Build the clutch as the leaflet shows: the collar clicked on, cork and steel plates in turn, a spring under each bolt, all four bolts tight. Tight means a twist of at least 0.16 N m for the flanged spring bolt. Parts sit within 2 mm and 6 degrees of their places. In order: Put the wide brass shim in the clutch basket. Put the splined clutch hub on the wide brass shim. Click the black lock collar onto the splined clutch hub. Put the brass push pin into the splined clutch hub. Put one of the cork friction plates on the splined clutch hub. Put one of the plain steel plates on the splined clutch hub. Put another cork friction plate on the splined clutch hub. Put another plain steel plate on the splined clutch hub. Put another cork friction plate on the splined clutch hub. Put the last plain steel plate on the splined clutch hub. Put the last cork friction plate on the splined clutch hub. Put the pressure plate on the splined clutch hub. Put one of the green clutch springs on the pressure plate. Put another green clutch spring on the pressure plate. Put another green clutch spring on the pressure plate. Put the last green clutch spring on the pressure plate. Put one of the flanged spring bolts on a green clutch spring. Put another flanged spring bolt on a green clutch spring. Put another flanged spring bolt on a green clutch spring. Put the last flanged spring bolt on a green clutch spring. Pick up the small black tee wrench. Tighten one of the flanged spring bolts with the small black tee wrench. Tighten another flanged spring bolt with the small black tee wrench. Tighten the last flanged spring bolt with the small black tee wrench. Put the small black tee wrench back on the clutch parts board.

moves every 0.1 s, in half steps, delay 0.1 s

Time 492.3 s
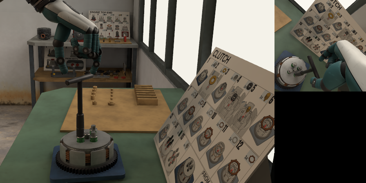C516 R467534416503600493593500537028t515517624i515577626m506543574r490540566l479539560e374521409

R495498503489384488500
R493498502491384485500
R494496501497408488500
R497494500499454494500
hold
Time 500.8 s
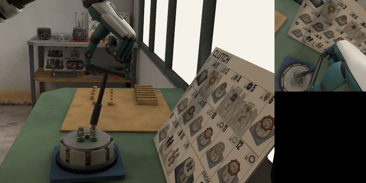C516 R483535423476597501597524496053t515500625i515592627m506545563r490543556l478541551e396507432

hold
hold
hold
hold
R498498506
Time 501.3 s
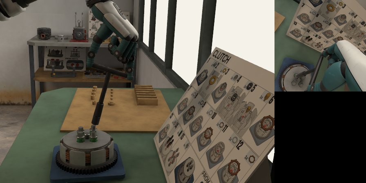C516 R484535423475597501597525494053t515500625i515592627m506545563r490543556l478541551e397506433

R498502509
R497502510
R497502508t500517500i501491501l500501500
R498500503
R497500500
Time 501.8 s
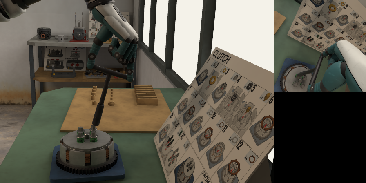C516 R484536425475597501597525494053t515500625i516592627m506545563r490543556l478542551e397507434

R497500500
R496502502
R496502502
R498494503
hold
hold
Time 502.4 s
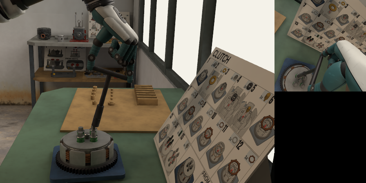C516 R484537425475597501597525494053t514500624i516592627m506545563r490543556l478542551e397506434

R497496500
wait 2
R496496502
R493496502499498502500
R490496503
R489496504
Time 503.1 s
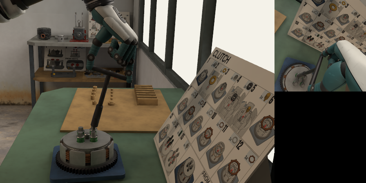C516 R483537424474597501597526495053t514500624i516592627m506545563r490543556l478542551e396507434

R490494503
R490494503498500499500t502517501i499491501
R489496501500500497500
R489496501501500496500
R489494501499500494500
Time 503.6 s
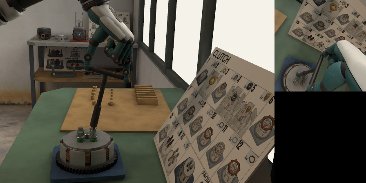C516 R481537424477597500597523495053t516501625i515592627m506545563r490543556l478542551e394510433

R486494502499500492500
R485494503499500492500
R483494502499500492500
R485494503499500492500
R485494503499500492500t500516500i501491501
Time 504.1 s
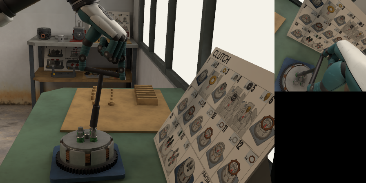C516 R478536425485599499599514494053t516501625i515592627m506545563r490543556l478542551e388515432

R482494503500500490500
R482494503500500490500
R483494502499500492500
R486494502499500492500
R488494503501500493500
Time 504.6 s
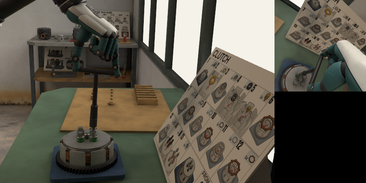C516 R475536425495600499600505494053t516501625i515592627m506545563r490543556l478542551e382521431

R489498504499500494500
R490502503501500496500
R492506504500500497500
R494506501500500497500t499516500
hold
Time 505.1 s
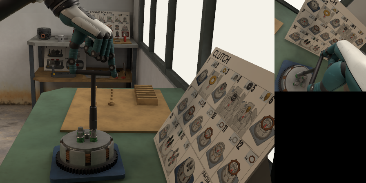C516 R474537425499600499600501494053t515500624i515592627m506545563r490543556l478542551e379523431

R494500501
R496498502500500500500
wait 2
R498500503500500500500t500512501i500494501
Rt500503500i500498500
R496500502t500499500i500502500
R497500500500496500500t500497500i500504499
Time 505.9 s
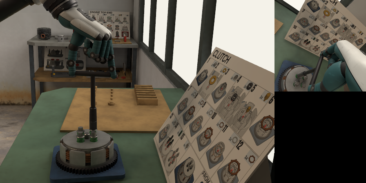C516 R474538425500600499600500494054t514499624i515592627m506545563r490543556l478542551e378524431

R497502500497474500500t500496500
R499502502493446499500
R496500502488418496500
R495496503487406494500t501495500i500506499m500499503r500499502l500499502
R496494502491432495500t501496500m500499507r500497504
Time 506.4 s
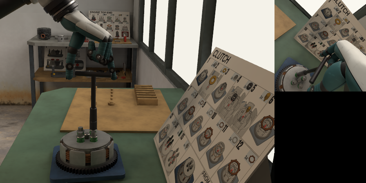C516 R473539425503600493593500536059t514495624i515593627m506545563r490543556l478542551e378522421

Ri500507498m500499508r500498506l501498505
Ri500504499m500500506r500499504l501499503
Ri500503499m500500505r500500502l501499505
Ri500502499r500500502l501499504
Rr500500502
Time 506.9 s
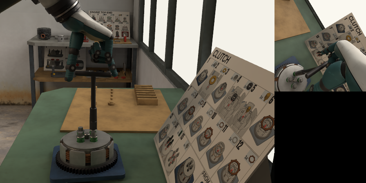C516 R474539425506600492584500555066t515491624i515601625m506543573r490540562l478540557e379521419

Rr500500502l500500502
Rr500500502l500500501
Rr500500502
hold
Rr500500501
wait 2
R499494502498490499500t500513500i500493499
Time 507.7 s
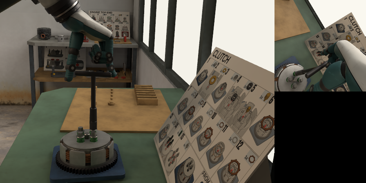C516 R473539425505600492584500555065t515491624i515598626m506543574r490540566l479539560e379521419

R499494502497482498500i500492499
R499494502497482498500t500512500
R496496502498488499500t500510499i500491499
R498494503500498500500t500513500i500488500
R498494503502514501500t500513500i500487500
